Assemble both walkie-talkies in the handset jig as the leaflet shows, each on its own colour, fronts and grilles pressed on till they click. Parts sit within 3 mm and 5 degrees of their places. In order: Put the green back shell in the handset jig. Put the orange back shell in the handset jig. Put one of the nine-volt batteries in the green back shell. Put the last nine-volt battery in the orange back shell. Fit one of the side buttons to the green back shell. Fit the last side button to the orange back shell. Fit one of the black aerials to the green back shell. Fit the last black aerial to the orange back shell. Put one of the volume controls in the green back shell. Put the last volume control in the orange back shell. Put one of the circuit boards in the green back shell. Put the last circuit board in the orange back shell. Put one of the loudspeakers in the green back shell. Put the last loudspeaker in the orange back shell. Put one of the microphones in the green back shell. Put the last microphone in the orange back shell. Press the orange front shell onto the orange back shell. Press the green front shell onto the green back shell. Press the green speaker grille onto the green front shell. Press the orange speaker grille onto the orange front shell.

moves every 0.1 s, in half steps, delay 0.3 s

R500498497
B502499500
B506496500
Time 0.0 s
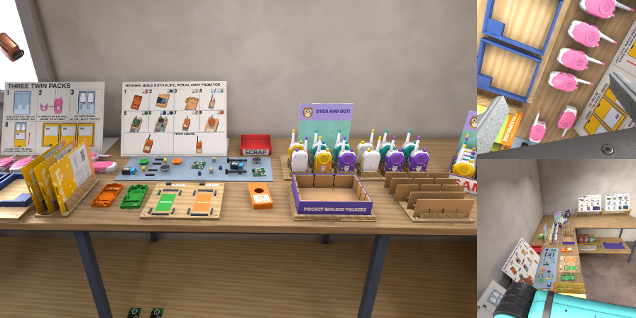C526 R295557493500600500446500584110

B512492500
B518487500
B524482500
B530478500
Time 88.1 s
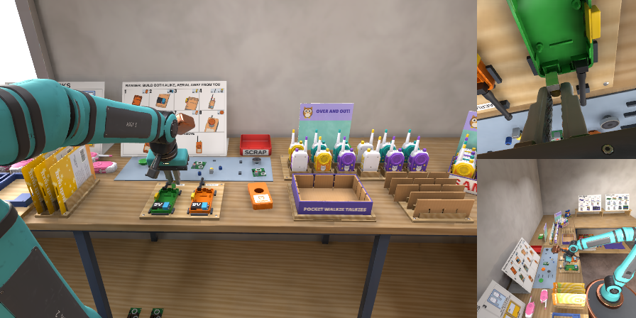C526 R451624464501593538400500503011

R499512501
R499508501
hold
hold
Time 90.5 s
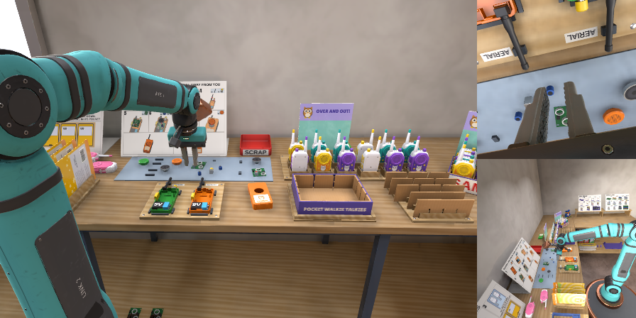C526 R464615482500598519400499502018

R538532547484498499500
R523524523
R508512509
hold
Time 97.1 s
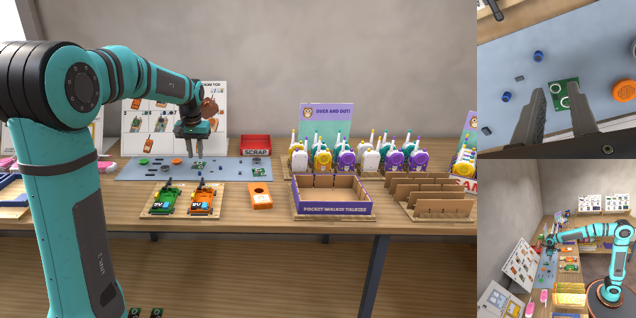C526 R463618499502599511401500514024

R499502501
R499498499501500501495
hold
hold
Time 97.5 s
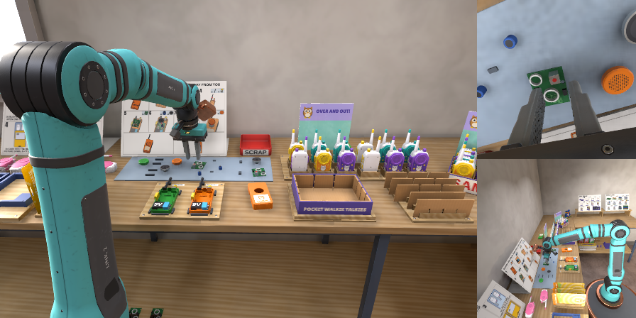C526 R460622505503599513401500516027

R500496497
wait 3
R500514497
R501530496
R501536496
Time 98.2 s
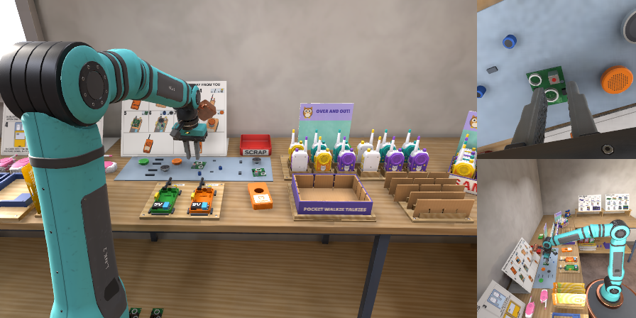C526 R460622505502599514401500516022

R501528499
R500514497
hold
hold
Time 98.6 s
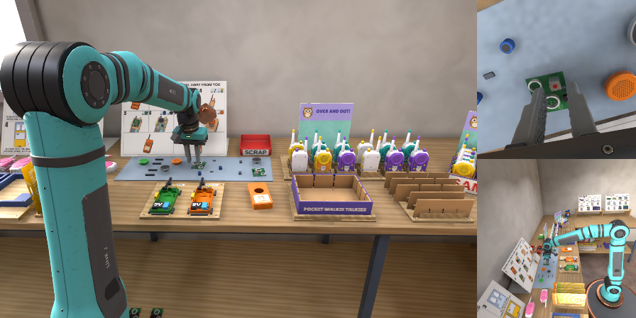C526 R460626505502599513401500516022

R500498497501500499485
hold
hold
R499496499
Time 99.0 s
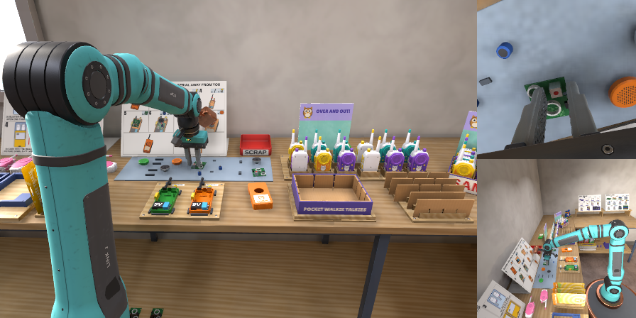C526 R460628505502599514401500516022

hold
R499496499500500500496
R500498497500500500504
hold
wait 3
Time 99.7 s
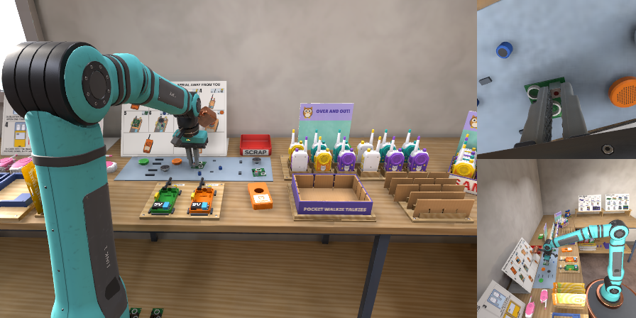C526 R460629505502599514401500516011

R499482499
R497466494
R492442472500498500500
R483430441500496500500
R475434407500494500500
R469450384500494500500
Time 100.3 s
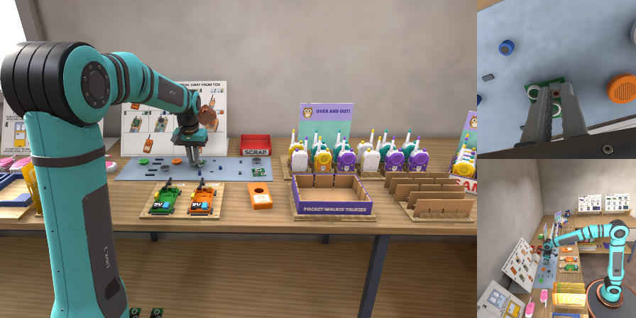C526 R460626505502599514401500516011

R465472371500494500500
R464484367500492500500
R464492367499492501500
R465498368499492501500
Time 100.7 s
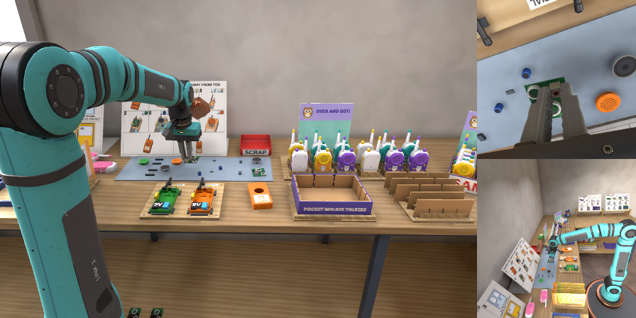C526 R456616490502599514401500513011

R466502373499492501500
R468506380
R471510388500494500500
R473516399500494500500
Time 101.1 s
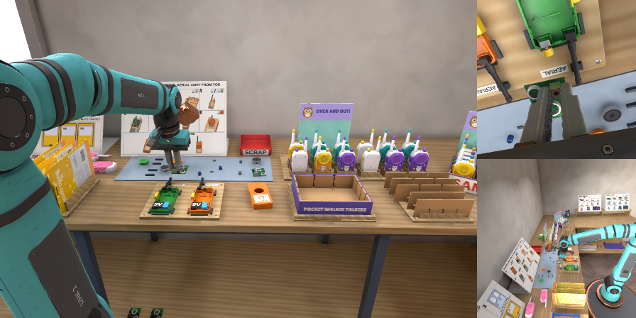C526 R450615467501599514400500508011

R479524419
R483532443
R490526467
hold
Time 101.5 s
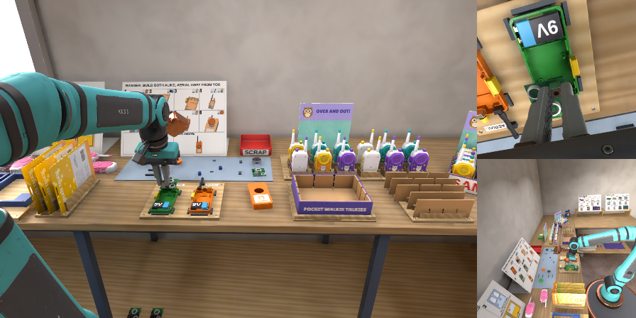C526 R445617449501599515400500505011

hold
hold
R497508500499498501500
R497518500500498503500
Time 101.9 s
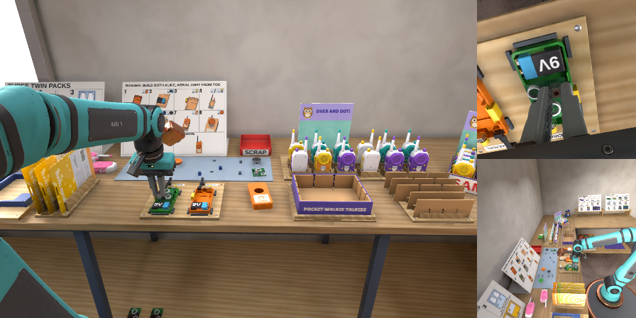C526 R444621443500599514400500504011

R497524500
R499520499
R499512499
hold
R499500499
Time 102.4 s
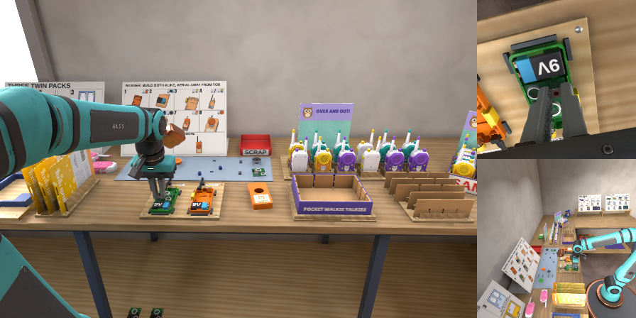C526 R444624443499599514400499503011

hold
hold
R499498499500500500514
R499498499500500500504
hold
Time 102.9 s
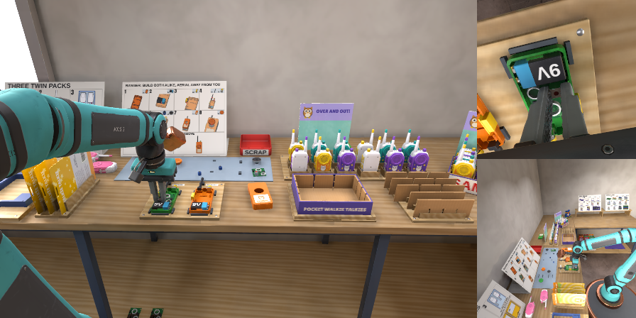C526 R444626443499599514400498503011

hold
hold
hold
hold
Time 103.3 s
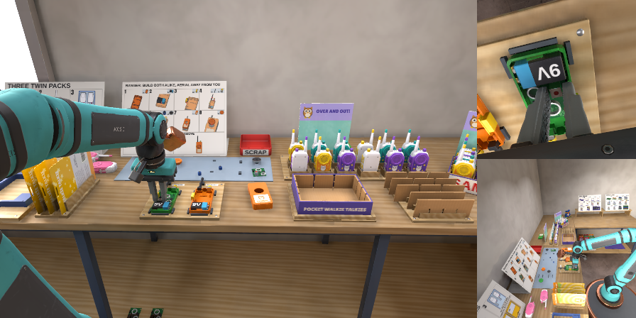C526 R444626443499599514400498503015

hold
R499482499
R503468503
R527454518499498499500
R555452536497498500505
R583462553494496500500
R597474561494496500500
R606486567493496499500
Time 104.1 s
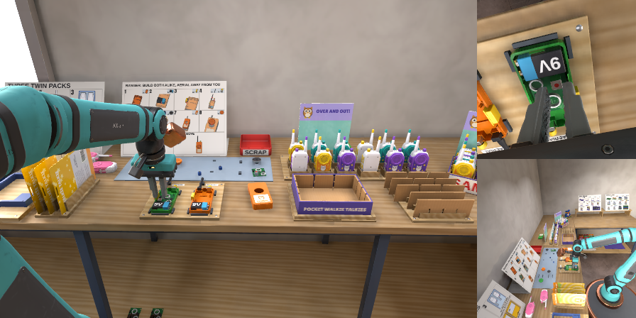C526 R445621444499599514400499503015

R607492568494496497500
R607498568494494497500
R606500567494494497500
R606500567494496497500
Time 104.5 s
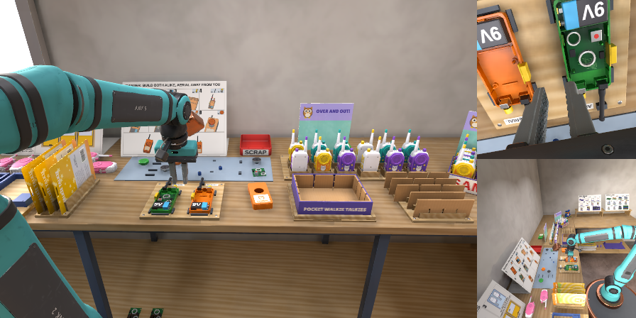C526 R460616454498599511400498501020

R609498567494496497500
R607498565494496497500
R606500564494496497500
R602502563494496497500
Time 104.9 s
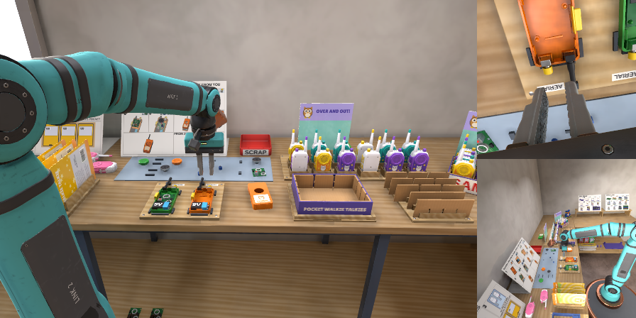C526 R478616466499600507400499498020

R599504563496496499505
R596510560496496499500
R589516555496496499496
R572524544496496499500
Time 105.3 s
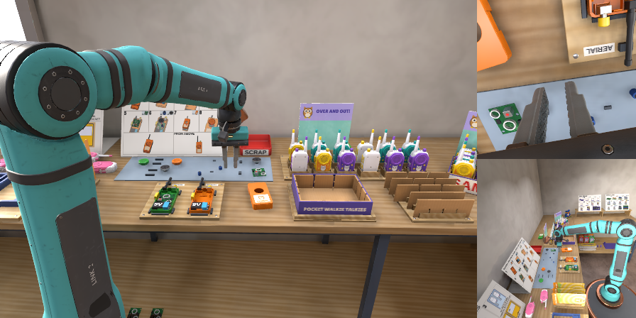C526 R497616477499600504400499495020

R552528530
R530522516499498499500
hold
hold
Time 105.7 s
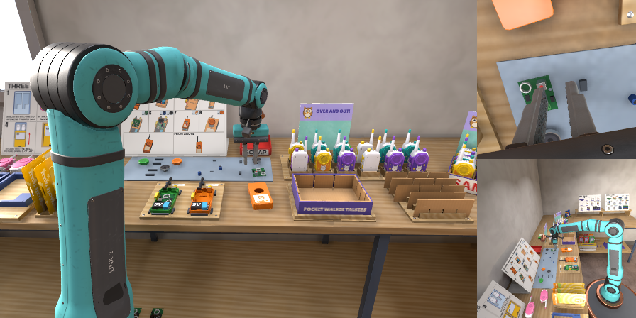C526 R512619487499600501400499493021

hold
R500514497
R500530494
R500538494
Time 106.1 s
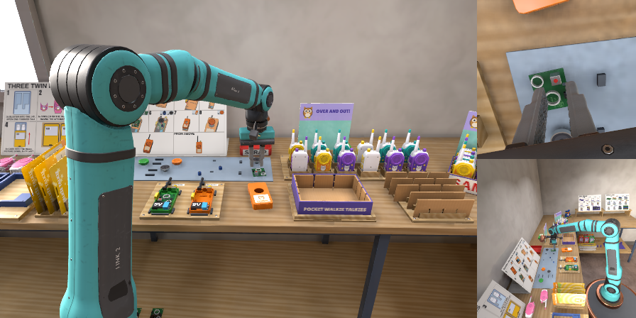C526 R516622490500600500400500492021

R499530496
R500516497
hold
hold
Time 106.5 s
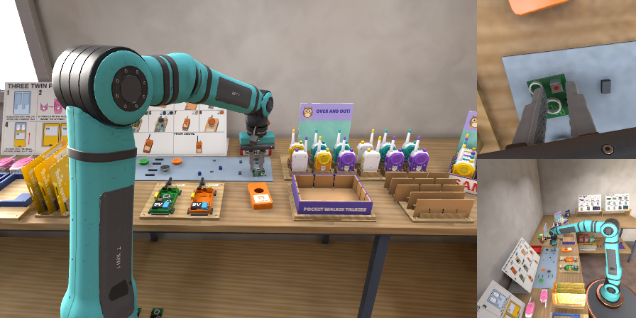C526 R516627489500600500400500492021

R499496499501500499486
hold
hold
R500498497
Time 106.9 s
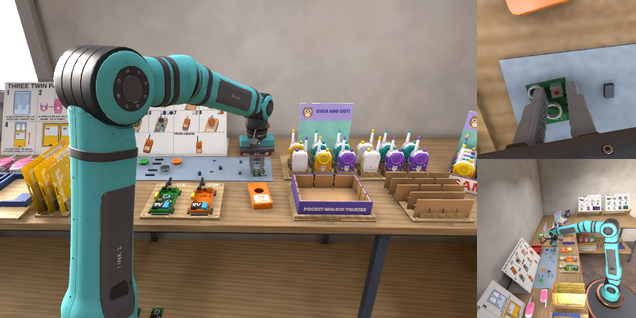C526 R516629489500600500400500492021

R500498497500500500496
R500498497500500500504
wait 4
R500484497
R496468493
R479442476500502500500
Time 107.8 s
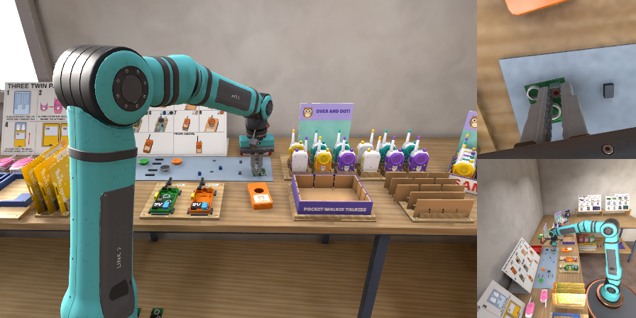C526 R516629489500600500400500492011

R458428455
R432432429500504500500
R417450413500506500500
R407472404500508500500
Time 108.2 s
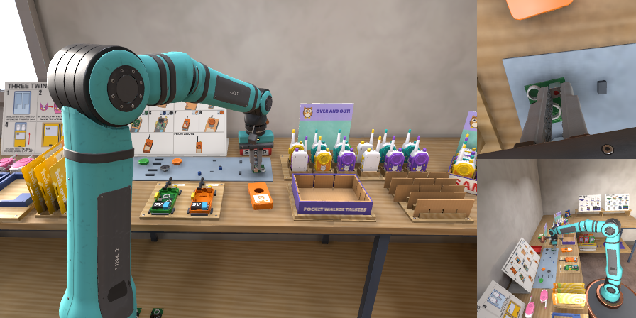C526 R514623487500600500400500493011

R404484401500508500500
R404492398499506501500
R406496399499506501500
R410502404499506501500
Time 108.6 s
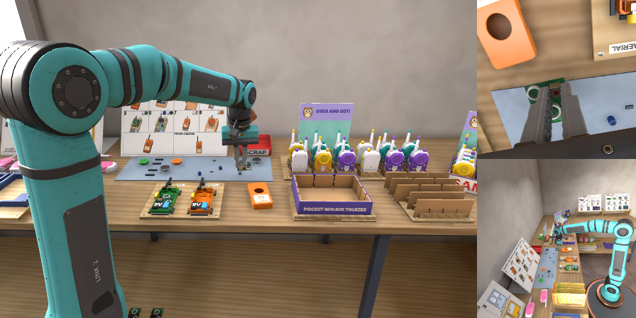C526 R501615473501600500400501496011

R414504408500508500500
R421510415
R427516423501506501500
R442526439
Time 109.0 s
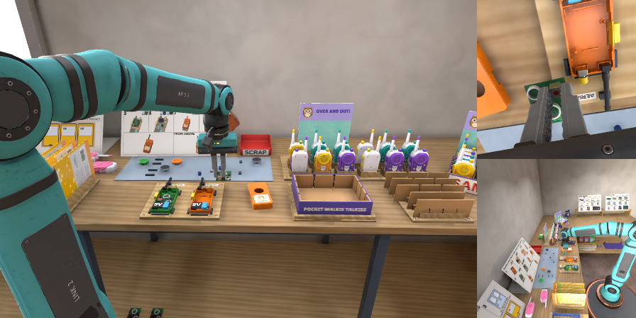C526 R485615457501600500400501500011

R459532456
R477524474
hold
hold
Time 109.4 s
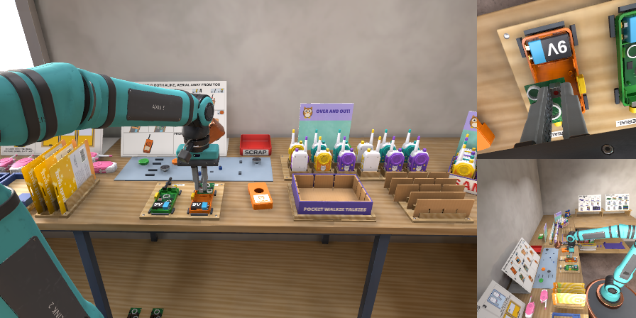C526 R473619444501600500400501503011

hold
R497506500500500503500
R497514500500500506500
R497518500
R499516499
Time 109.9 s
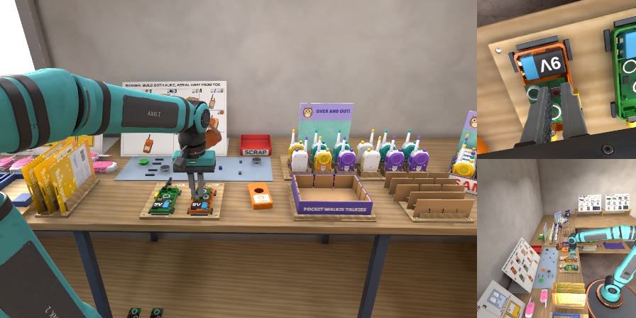C526 R471621442500600500400500503011

R499514499
R499512499
hold
hold
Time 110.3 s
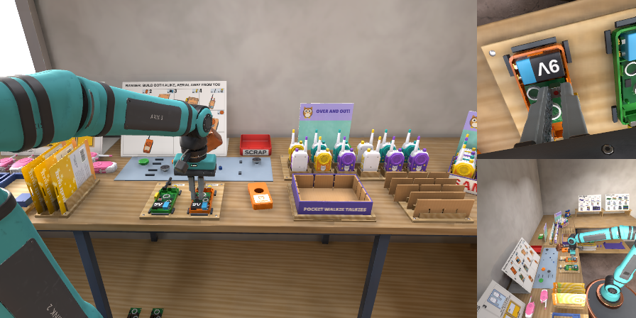C526 R471624442498600500400498503011

hold
R499498499500500500515
R499498499500500500504
hold
hold
